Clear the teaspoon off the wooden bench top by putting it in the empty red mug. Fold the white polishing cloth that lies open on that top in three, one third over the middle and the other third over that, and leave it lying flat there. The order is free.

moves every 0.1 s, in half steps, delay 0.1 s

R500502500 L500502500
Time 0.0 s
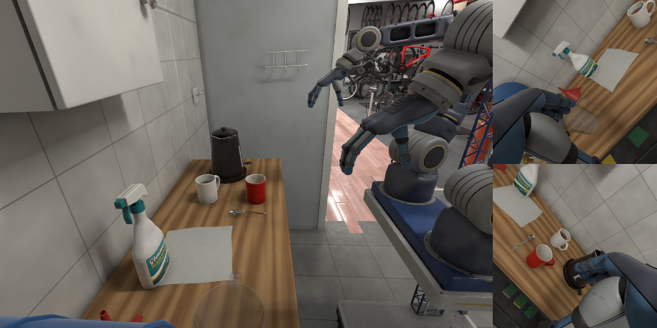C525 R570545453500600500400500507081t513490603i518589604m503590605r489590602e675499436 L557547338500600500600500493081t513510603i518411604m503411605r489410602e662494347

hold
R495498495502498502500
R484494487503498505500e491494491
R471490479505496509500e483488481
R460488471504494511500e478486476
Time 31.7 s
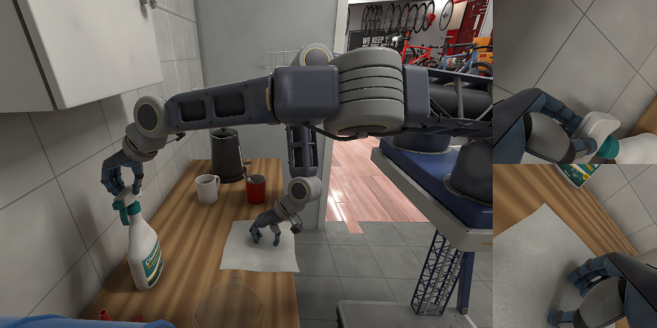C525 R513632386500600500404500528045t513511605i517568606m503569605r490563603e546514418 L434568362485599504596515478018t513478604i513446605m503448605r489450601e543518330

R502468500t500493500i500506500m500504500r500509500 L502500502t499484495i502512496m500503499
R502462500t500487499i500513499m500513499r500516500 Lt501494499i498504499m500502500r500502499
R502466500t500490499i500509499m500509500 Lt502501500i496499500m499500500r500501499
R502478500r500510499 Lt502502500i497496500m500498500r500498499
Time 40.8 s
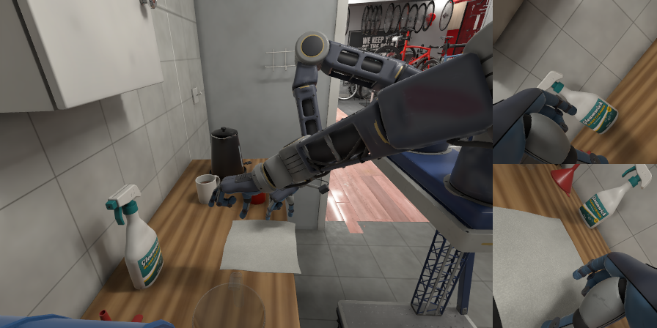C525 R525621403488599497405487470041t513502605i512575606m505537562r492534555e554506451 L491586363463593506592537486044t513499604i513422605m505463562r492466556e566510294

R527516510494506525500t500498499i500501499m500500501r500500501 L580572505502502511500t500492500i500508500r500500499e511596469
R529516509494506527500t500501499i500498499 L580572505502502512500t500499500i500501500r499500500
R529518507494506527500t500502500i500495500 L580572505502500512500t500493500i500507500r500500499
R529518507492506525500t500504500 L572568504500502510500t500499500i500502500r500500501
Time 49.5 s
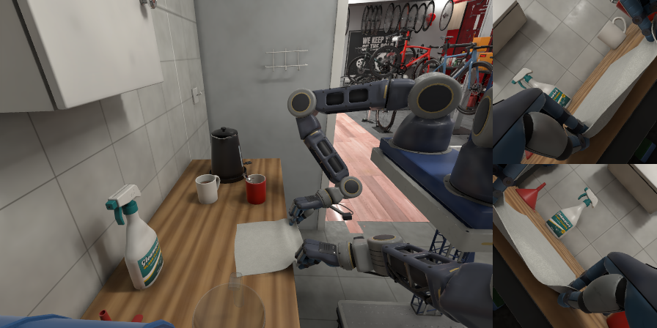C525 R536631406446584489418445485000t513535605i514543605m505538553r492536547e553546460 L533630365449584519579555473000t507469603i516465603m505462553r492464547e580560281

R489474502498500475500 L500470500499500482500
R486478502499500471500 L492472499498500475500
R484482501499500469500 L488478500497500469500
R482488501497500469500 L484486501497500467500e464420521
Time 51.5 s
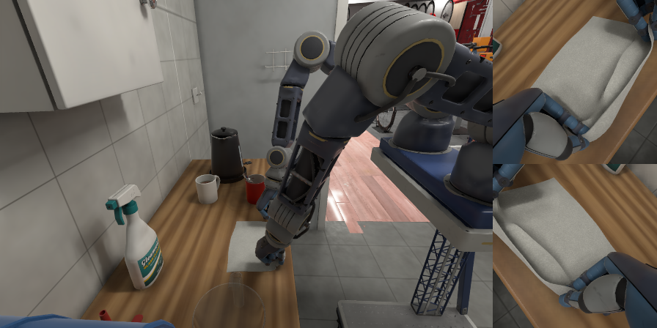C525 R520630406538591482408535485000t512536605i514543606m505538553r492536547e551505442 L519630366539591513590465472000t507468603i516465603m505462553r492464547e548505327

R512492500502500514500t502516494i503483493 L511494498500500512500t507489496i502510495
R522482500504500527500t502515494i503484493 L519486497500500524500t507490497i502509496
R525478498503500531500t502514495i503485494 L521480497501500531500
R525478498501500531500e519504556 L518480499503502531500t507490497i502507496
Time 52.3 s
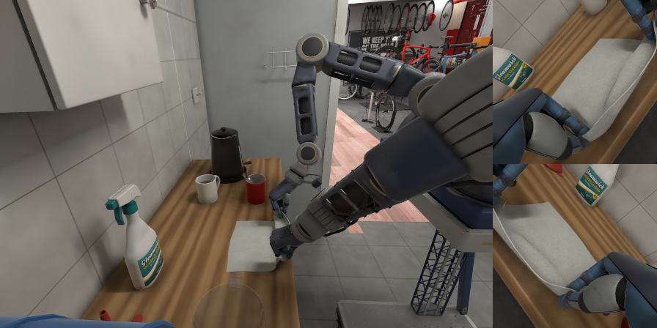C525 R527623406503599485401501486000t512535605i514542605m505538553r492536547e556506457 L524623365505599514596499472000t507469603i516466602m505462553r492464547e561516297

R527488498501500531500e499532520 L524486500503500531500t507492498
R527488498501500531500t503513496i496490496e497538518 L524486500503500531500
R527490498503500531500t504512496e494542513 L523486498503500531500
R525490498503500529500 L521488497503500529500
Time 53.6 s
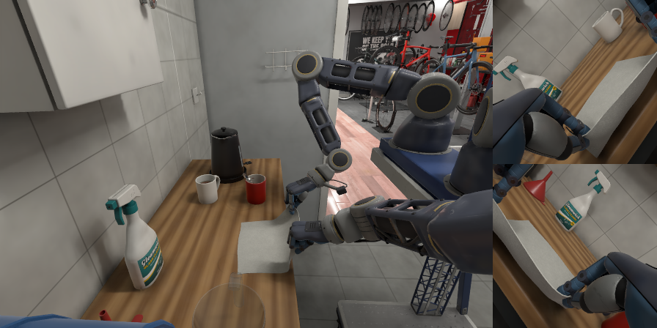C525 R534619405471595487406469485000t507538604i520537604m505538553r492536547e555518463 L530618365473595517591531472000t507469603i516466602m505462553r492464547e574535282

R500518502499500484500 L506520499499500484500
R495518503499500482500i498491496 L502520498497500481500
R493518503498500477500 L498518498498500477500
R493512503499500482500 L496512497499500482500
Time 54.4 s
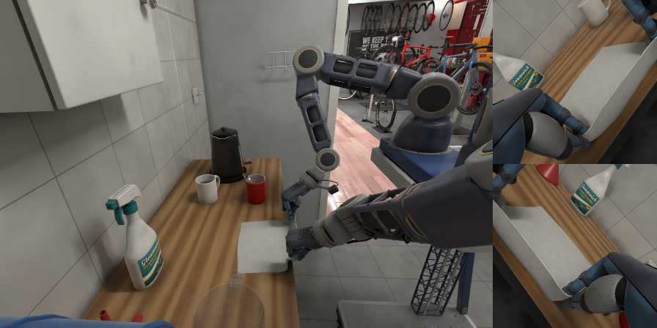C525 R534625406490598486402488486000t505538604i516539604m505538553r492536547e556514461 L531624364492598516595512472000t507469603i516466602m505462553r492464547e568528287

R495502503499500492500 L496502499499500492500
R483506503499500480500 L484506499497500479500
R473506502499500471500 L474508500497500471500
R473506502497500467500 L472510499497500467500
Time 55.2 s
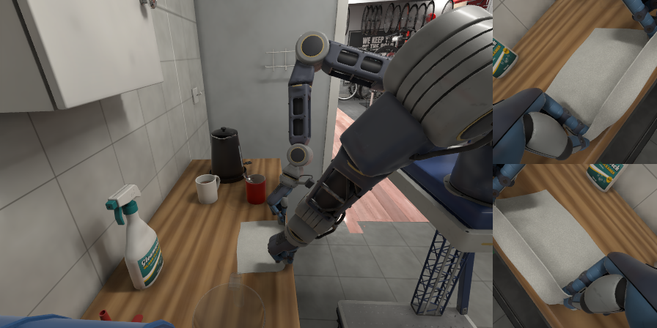C525 R527627406524596483403522486000t505538604i516539604m505538553r492536547e555505452 L524628364527595513593478472000t507469603i516466602m505462553r492464547e556511307

R485512504500500476500 L482512501498500477500
R492506501 L490504500
hold
R502500500
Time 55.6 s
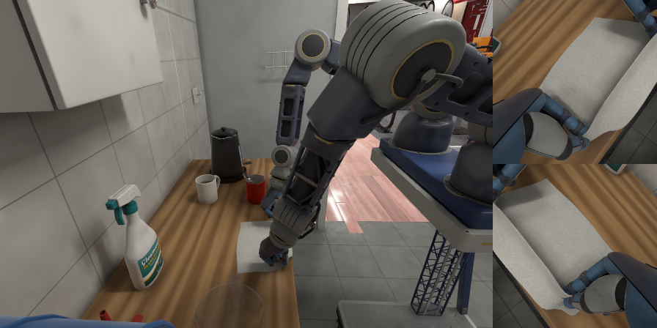C525 R524629406537591482407535486000t505538604i516539604m505538553r492536547e552503443 L521629365539591512590465473000t507469603i516466602m505462553r492464547e549505324

hold
R502500502t508510498i500492497 Lt506493498i500504498m500500501r500500501
R499502504t507503500i499499499m500499504r500499503 L499502496t506496500i499497501m500501504r500501504
R497502508t507493501i498509501m500499508r500498506 L497502493t506502501i498486503m500501507r500502506
R496502510t508490500i498512501m500499505r500497506 L495502491t505504501i497483503m500499506r500501505
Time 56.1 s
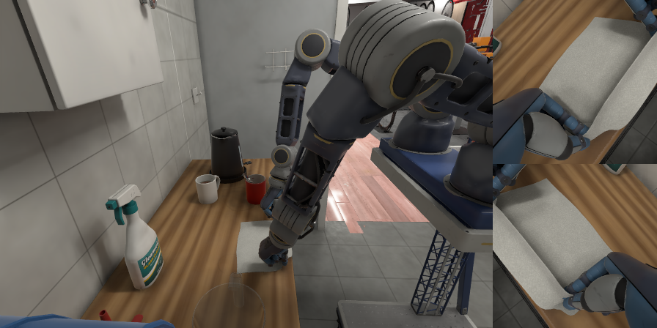C525 R524629407537591483407535486000t505536604i515540604m505537555r492535549e552503443 L521630364539591512590465473000t508469604i516465603m505463555r492465549e549505325

R496500512t509493500i498511501m500500505r500499505 L494500489t505506500i496479502m500500505r500501505
R496498512498500500500t506492499i498512499m500500503r500500503 L493498491i498486499m500500504
R496498510t501495500i499506500m500500502 L495498493i499495499m500500501
Rt499497500m500500501 Lt500501500m500501501
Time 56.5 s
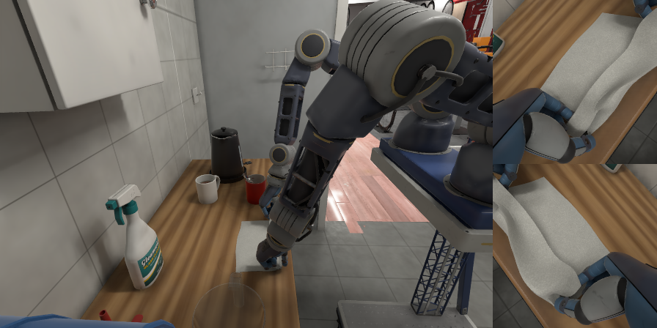C525 R523629409537591482407535486005t514527604i513553605m505537561r492533555e553503445 L519629362539591512590465473009t513475604i512444605m505463562r492466555e549505325

Rm500500501 Li500502500
Ri500499500
hold
R501502494
R498502488 L502500500
R499500484 L502498500
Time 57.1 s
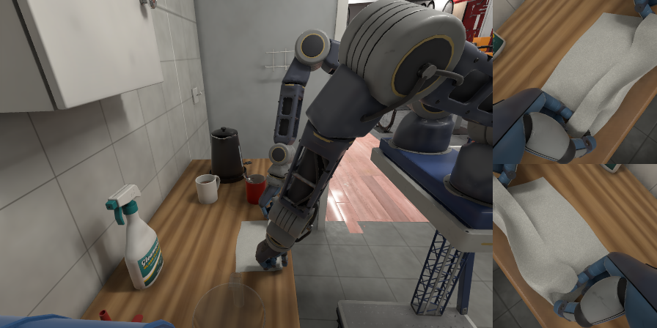C525 R522629409537591482407535485008t513525604i513553606m505537562r492533555e553503445 L519629362539591512590465473008t513475604i513446605m505464562r492466555e549505325

R500494486 L502492498
R502488490 L503490496
R501484494 L503488496
R501486496 L502490498
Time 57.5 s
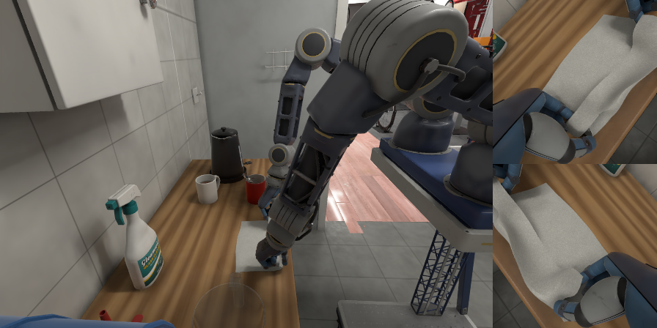C525 R522627406537591482407535486008t513525604i513553606m505537562r492533555e552502442 L519628362539591512590465473008t513475604i513446605m505464562r492466555e549503325

hold
hold
hold
L502500500
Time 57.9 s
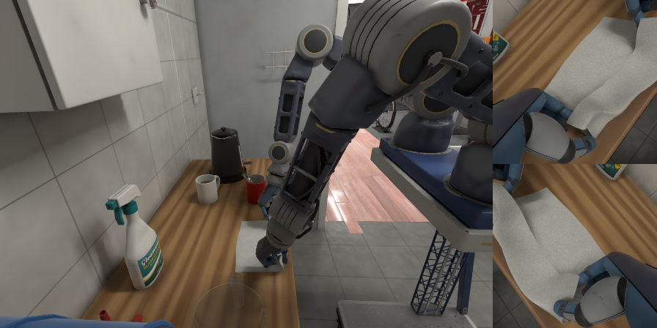C525 R522626405537591482407535485007t513525604i513553606m505537562r492533555e553500441 L519626362539591512590465473008t513475604i513446605m505464562r492466555e550502325

hold
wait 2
R503502505 L508500499
R505502509 L516500499
R504504511 L520500499
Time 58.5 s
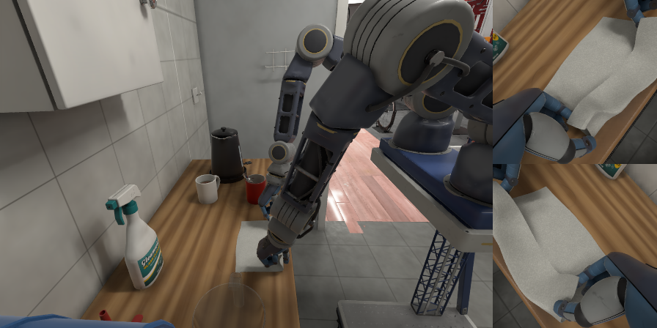C525 R522626406537591482407535486007t513525604i513553606m505537562r492533555e553500442 L520626361539591512590465473008t513475604i513446605m505464562r492466555e550501325

R505506509 L520502499
R505506509 L518506499
R506506511 L516508499
R504508511 L510510500
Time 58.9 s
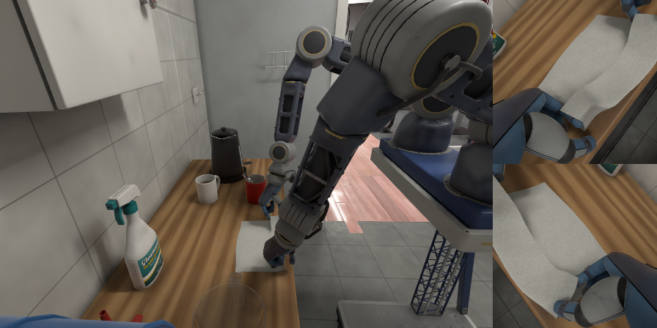C525 R523627408537591482407535486008t513525604i513553606m505537562r492533555e553501444 L524627361539591512590465473008t513475604i513446605m505464562r492466555e551502321

R503508509 L505510497
R503506507 L501510496
R503506507 L498508498
R501504504
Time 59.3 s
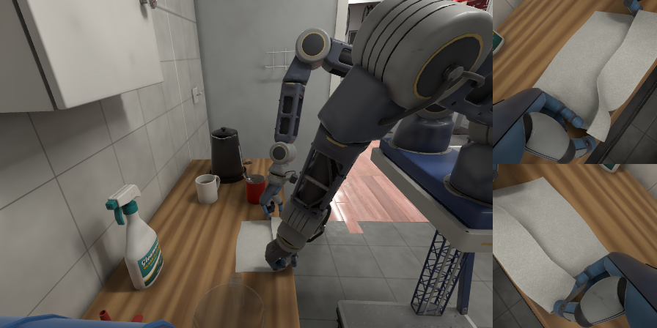C525 R523628410537591482407535485008t513525604i513553606m505537562r492533555e553503446 L525629361539591512590465473008t513475604i513446605m505464562r492466555e551504319

hold
hold
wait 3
L511490492t500502500i500498500
L521480485t500505500i500496500
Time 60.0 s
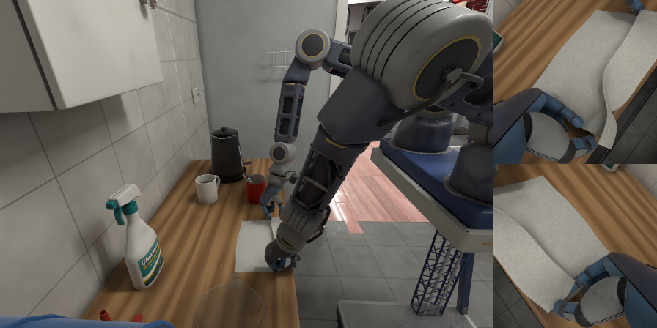C525 R523628411537591482407535485007t513525604i513553606m505537562r492533555e553503446 L525629361539591512590465473008t513475604i513446605m505464562r492466555e551504320

L526478488
L527480496i500497500
L523486510e509490491
L515492521t500499500e502496498
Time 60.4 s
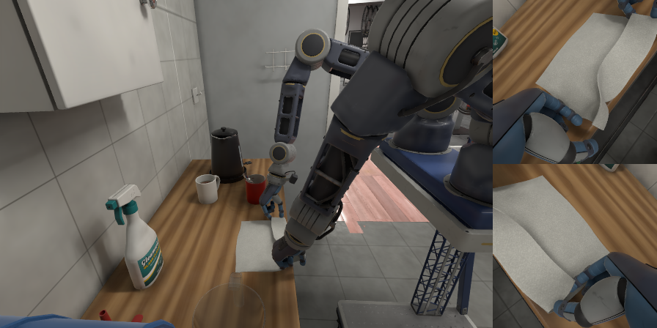C525 R523628411537591482407535486007t513525604i513553606m505537562r492533555e553503447 L530624359539591512590465473014t513480604i513442605m505464562r492466555e555500316

L509498530t500499500
L507502532
L505502521
hold
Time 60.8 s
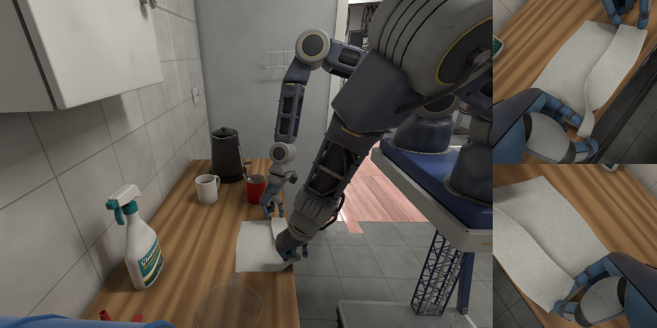C525 R523628411537591482407535485007t513525604i513553606m505537562r492533555e553503446 L532623364539591512590465473014t513479604i513442605m505464562r492466555e554500317

hold
Lt500497500i500504500
hold
Lt500499500i500499500
Lt500495499i500504499m500500499r500500499
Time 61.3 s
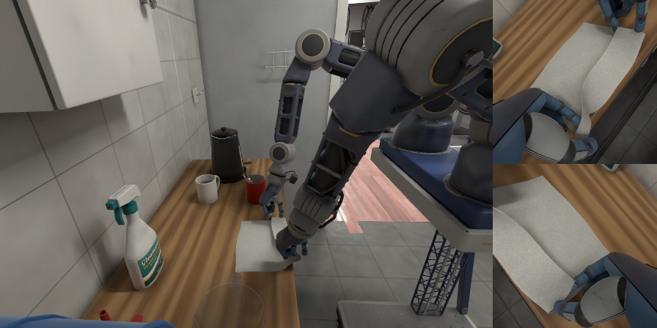C525 R523628411537591482407535485007t513525604i513553606m505537562r492533555e553503446 L532623365539591512590465473011t513477604i513444605m505464562r492466555e554500318

Lt500501500i500499500m500499500r500500501
Lt500497500i500504500m500500499r500500499
Lt500497499i501504499m500500498r500500498
Lt500496499m500500497
Lt499500500i499500500m500500501r500500501
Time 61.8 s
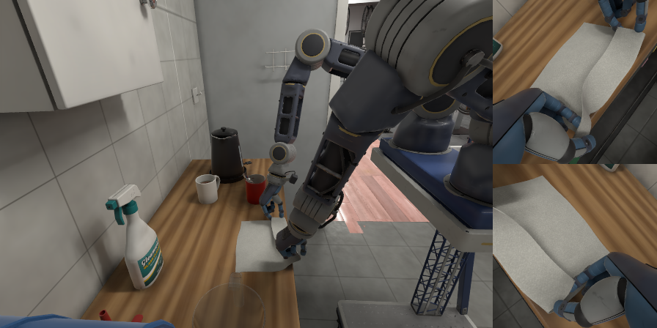C525 R523628411537591482407535485007t513525604i513553606m505537562r492533555e553503446 L532623365539591512590465473005t513473604i514448604m505464561r492466554e554500318

Lt500498500i500501500m499500500r500499500
Lt499500501i499500501m500500503r500500502
Lt500499500i500501500m500500501r500500501
Lt500501501i500500501m500500502
Lt500498500i500501500m500499500
Lt500500501i500500501
Lt500497499i500503499m500500499
Lt500496500i500504500m500500501
Li500505500
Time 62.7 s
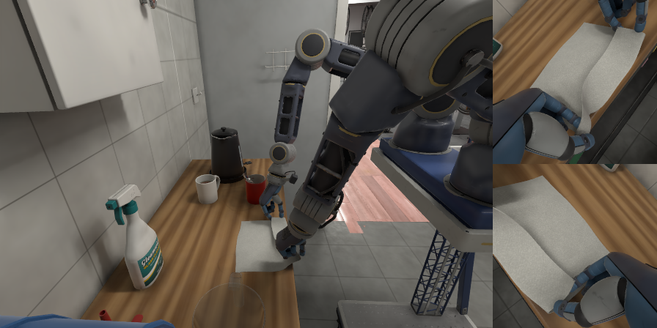C525 R523628411537591482407535485007t513525604i513553606m505537562r492533555e553503446 L532623365539591512590465473003t513471604i513449605m505463562r492466555e554500318

hold
Lt500497500i501504500
Lt500496500i501505500
Li501505499
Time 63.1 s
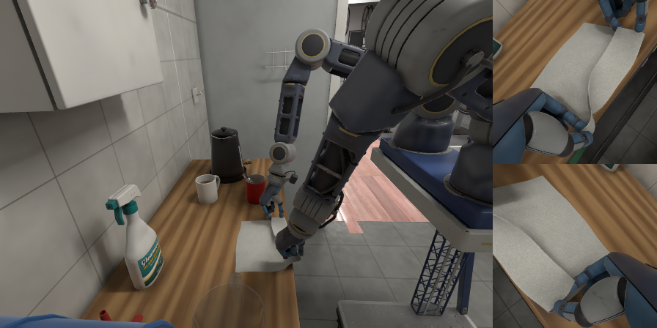C525 R523628411537591482407535485007t513525604i513553606m505537562r492533555e553503446 L532623365539591512590465473000t513468604i514453606m505463563r492466555e554500318

Lt500495500i501506499
Lt500493499i501507498
Lt500492499i501506498
Lt500494498i500505498
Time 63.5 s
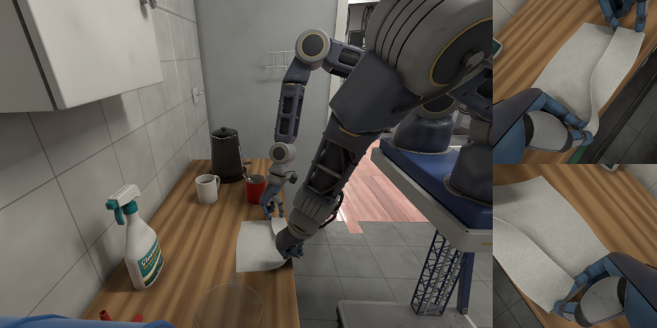C525 R523628411537591482407535485007t513525604i513553606m505537562r492533555e553503446 L532623365539591512590465473000t513467606i514454606m505463563r492466555e554500318

Lt501490497i501510497m500500498r500500499
Lm500500497r500500497
hold
Lm500500497
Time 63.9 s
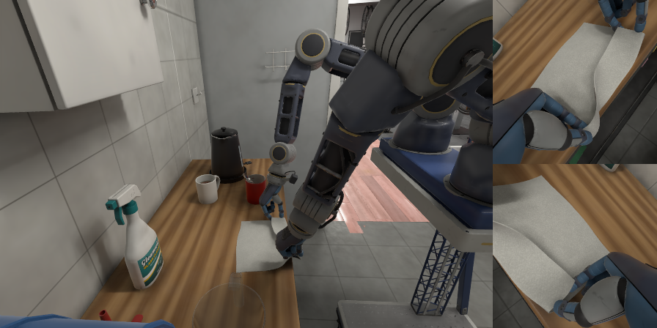C525 R523628411537591482407535485007t513525604i513553606m505537562r492533555e553503446 L532623365539591512590465473000t512467606i514455606m505463561r492466554e554500318

Lr500500498
Lm500500497r500500498
hold
Lm500500498r500499499
L498502498r500499499
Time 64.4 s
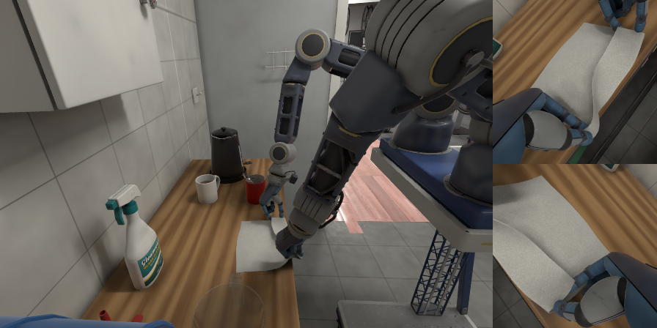C525 R523628411537591482407535485007t513525604i513553606m505537562r492533555e553503446 L532623365539591512590465473000t512467606i514456606m505463557r492466550e554500318

L491500491
L482500485
L476502486
L473506492
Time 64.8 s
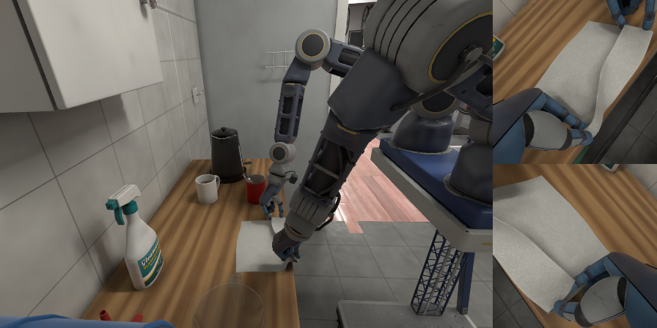C525 R523628411537591482407535486007t513525604i513553606m505537562r492533555e553503446 L529623363539591512590465473000t512467606i514456606m505463556r492465550e554500318

L475510494
L476512498
L478514498
L480516501
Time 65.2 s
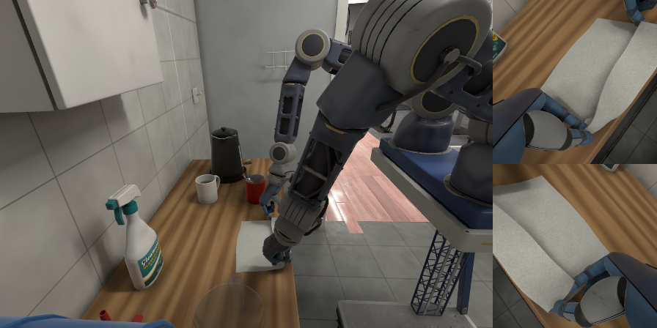C525 R523628411537591482407535486007t513525604i513553606m505537562r492533555e553503446 L523625362539591512590465472000t512467606i514456606m505463556r492465550e552501322

L484518499
L488518500
L494510501500500500500
hold
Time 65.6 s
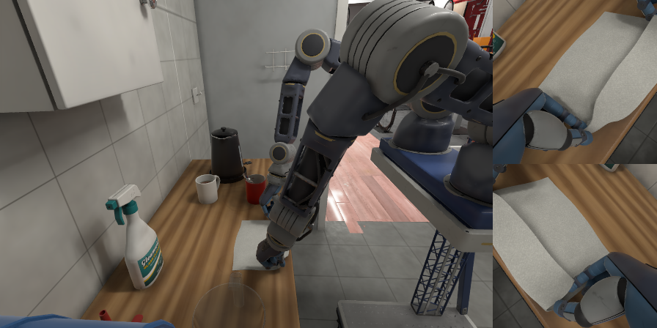C525 R523628411537591482407535486007t513525604i513553606m505537562r492533555e553503446 L519629362539591512590465472000t512467606i514456606m505463556r492465550e549504325

hold
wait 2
L508488501
L516476503
L520472503500500502500
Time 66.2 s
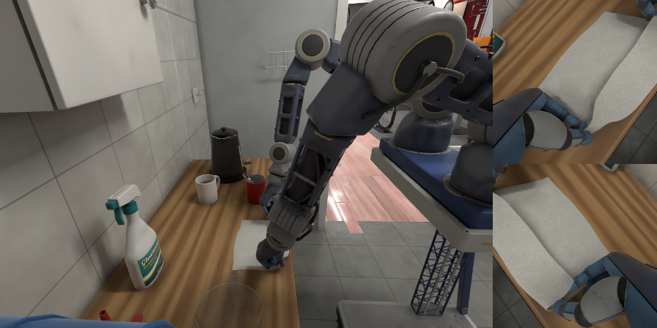C525 R523628411537591482407535486007t513525604i513553606m505537562r492533555e553503447 L520628362539591512589465472000t512467606i514456606m505463556r492465550e549503325

L522476504501500504500
L528482502501500508500
L534486503500500512500
L536494506501500516500e530530418
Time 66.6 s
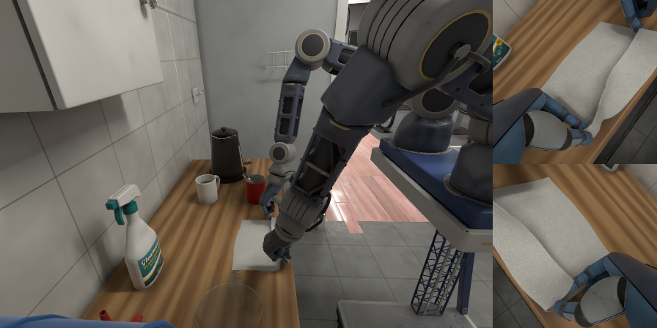C525 R523628411537591482407535485007t513525604i513553606m505537562r492533555e553503446 L524623363536592512591468473000t512467606i514456606m505463556r492465550e553499319

L534500505503500519500e530544416
L532506503503500519500e526550427
L528510502501500516500e522550441
L518508503500500510500t501493497i501505498m500500501r500500501e514534466
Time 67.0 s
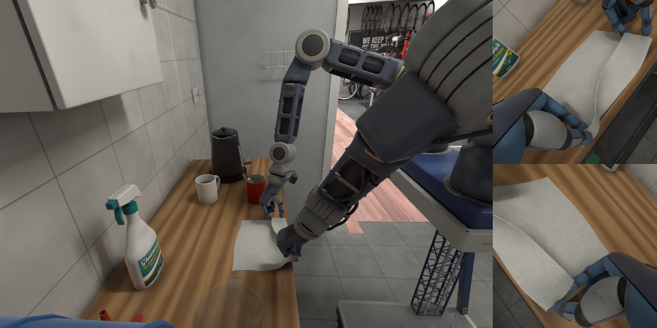C525 R523628411537591482407535486007t513525604i513553606m505537562r492533555e553503447 L531622364524596513594481472000t512467606i514456606m505463556r492465550e560507303

Lt501499498i500500499m500500504r500501504e504512490
Lt501503499i500495500m500500506r500501505
Li499493500r500501504
Lt500501499i499491500m500500503
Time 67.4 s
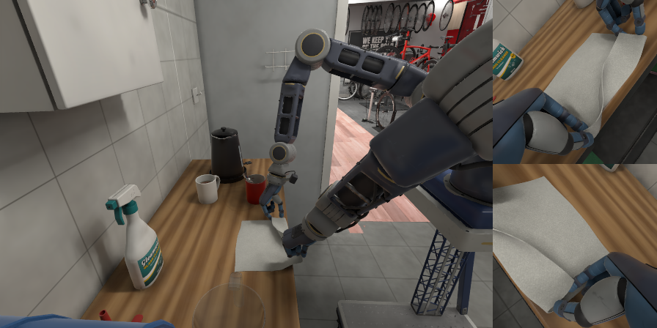C525 R523628411537591482407535486007t513525604i513553606m505537562r492533555e553503447 L533623364519597513595485472000t512470605i514457605m505463560r492466553e561512298

Li499495499r500500501
Li500498500
Lt500503500i500498500
L500500500
Lt500506500i499495500
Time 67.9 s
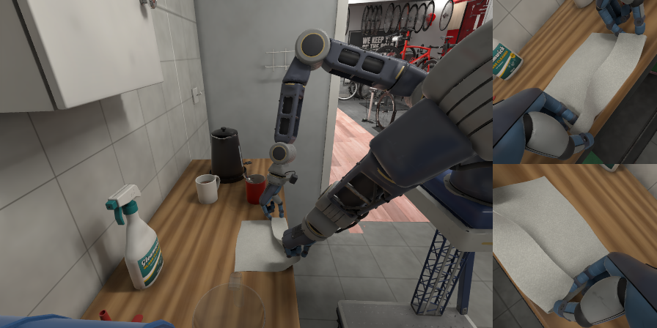C525 R523628411537591482407535485007t513525604i513553606m505537562r492533555e553503446 L533623364520597514595485472002t512471604i513450606m505463563r492466555e561512298

L498500500
L498502500t500506500i499495500
L498502502i500496500
L498502502t500505500i500495500
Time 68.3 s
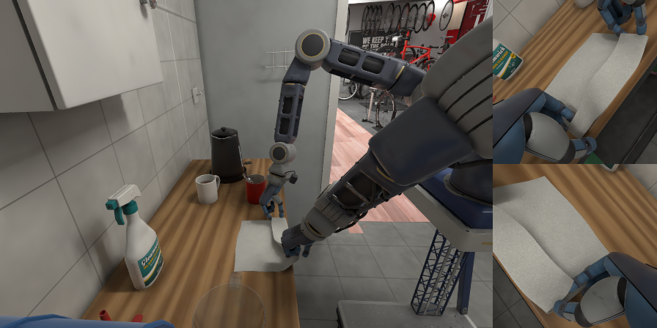C525 R523628411537591482407535486007t513525604i513553606m505537562r492533555e553503447 L532623364520597514595485472011t512477604i513445605m505463563r492466555e561511299

L496500499t500504500i500495500
L496500499i500497500
hold
hold
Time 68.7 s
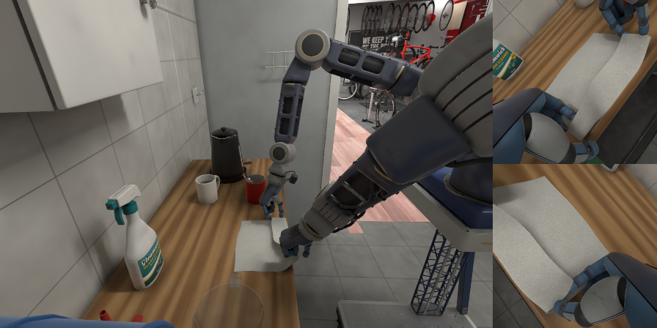C525 R523628411537591482407535486007t513525604i513553606m505537562r492533555e553503447 L531623364520597514595485472018t512482604i513439605m505463563r492466555e561511299

hold
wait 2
L497510495501500496500t500499500i500501500
L491516492500500490500
L489518494500500488500t501495499i501506499m500500499r500500499
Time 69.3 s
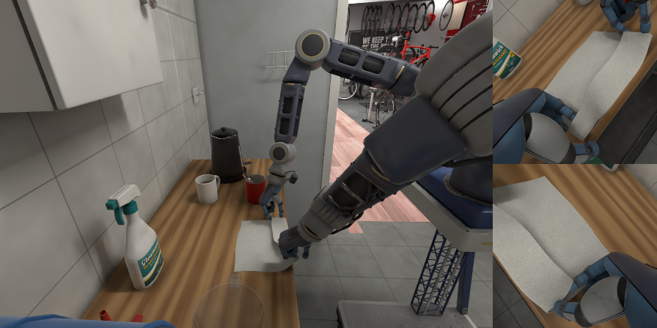C525 R523628411537591482407535486007t513525604i513553606m505537562r492533555e553503447 L531624364522597514594482472018t512482604i513440605m505463563r492466555e560511300

L487516494500500490500t500498500i500502500m500501500r500500501
L483514493498500489500t500497500i500504500m500500499r500500499
L481512495498500489500t500499501i499500501m500500501r500500501
L480510497499500492500t500497500i500504499m500500499r500500499
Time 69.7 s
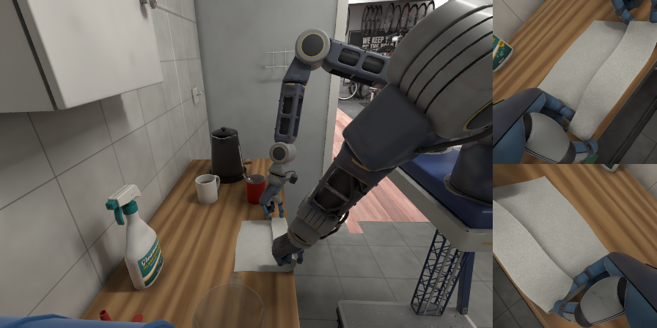C525 R523628411537591482407535486007t513525604i513553606m505537562r492533555e553503447 L527627362530594513593474472013t513479604i513443605m505464562r492466555e556509307

L480508497499500494500t500501500i500501500m500500501r500500501
L480506497499500494500t500499500
L480504499499500494500i500499500
L488504500
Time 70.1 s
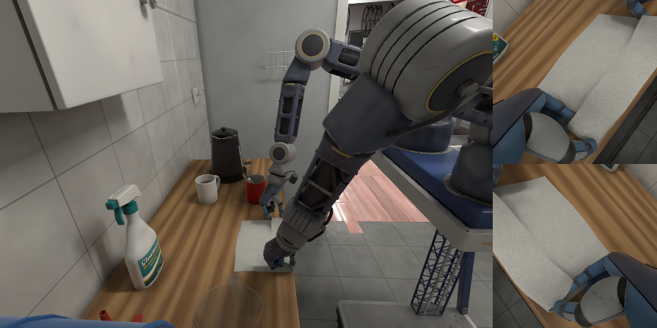C525 R523628411537591482407535486008t513525604i513553606m505537562r492533555e553503447 L523629362536593513591469472012t513478604i513444605m505464563r492466556e552506315

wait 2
L502500500t500501500
hold
R501502504 L499500496
R500502510 L495500491
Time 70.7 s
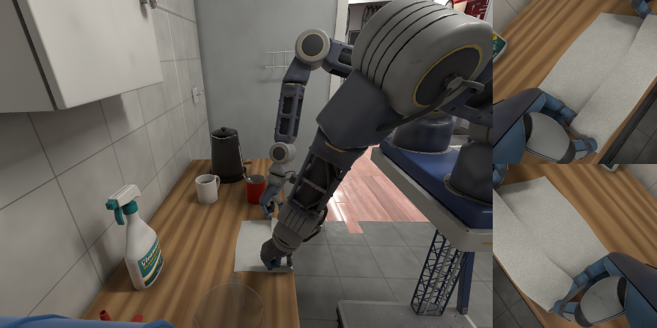C525 R523628411537591482407535486008t513525604i513553606m505537562r492533555e553503447 L522629362536592512591468472011t513478604i513444605m505464563r492466556e551506318

R500502514 L492500489
R499504516502500502500 L490500488502500502500
R497502518501500504500 L488500484501500504500
R497498518499500504500t500499500i500501500 L491500482501500504500i500499500
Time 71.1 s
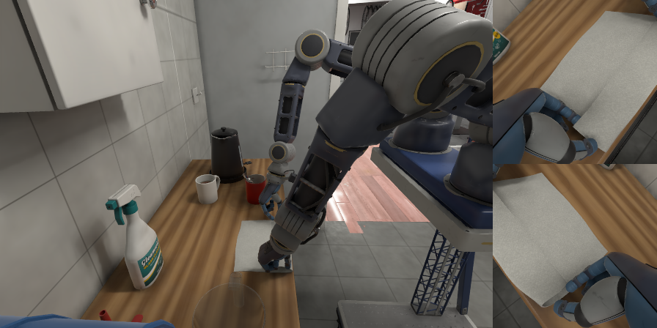C525 R523629414536591482407534486007t513525604i513553606m505537562r492533555e554503449 L520629359536593513591469472012t513478604i513444605m505464563r492466556e551506318

R499492518501500506500 L491494482501500508500
R499484516501500508500t500498500i500502500 L492486485498500512500t500502500i500497500
R502470514500500512500 L496474489488496514500e517484481
R506456511502500514500t500497500i500503500 L496462497479492517500t500503500i500497500
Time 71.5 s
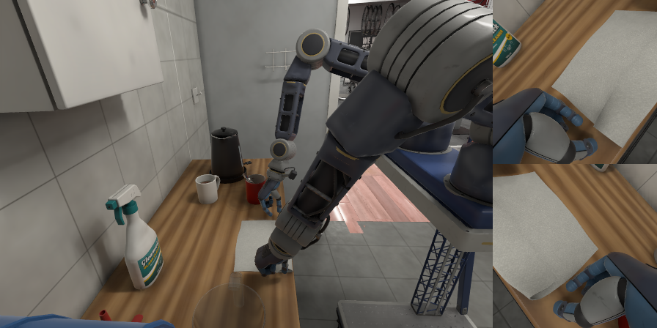C525 R522627417532593483406530486009t513524604i513554606m505537563r492533555e556502453 L517627356530595513593474472013t513478604i513443605m505464563r492466556e554506312

R512450512502500514500 L497462506477486517500
R519450517500500514500t500496500i500504500 L496470512479482515500t500503500i499497500
R530456525500500514500e547470550 L495482515486474510500
R536462530502500512500t500496500i500504500e550476555 L495490515493468505500t500503500i500497500
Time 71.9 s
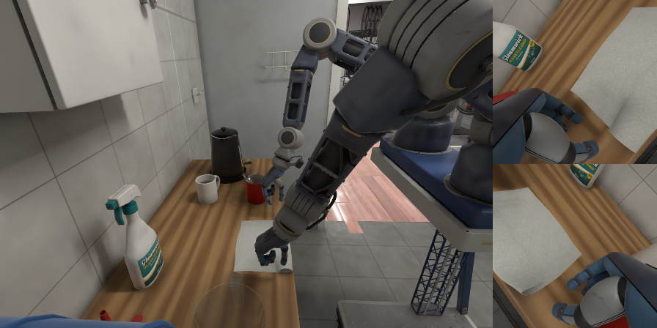C525 R524616421522596483403520486014t512521604i513557606m505537563r492533555e563494460 L515620356518598499597482485017t512481604i513440605m505464563r492466556e555500315

R534468538502500512500e552480553 L493496515496464501500
R531472544500500512500t500496500i500504500 L493498519496464501500t500503500i500497500
R529476547500500510500 L493498521498464502500i500498500
R526478551500500510500t500496500i499504500 L493498521498464502500t500503500i500498500
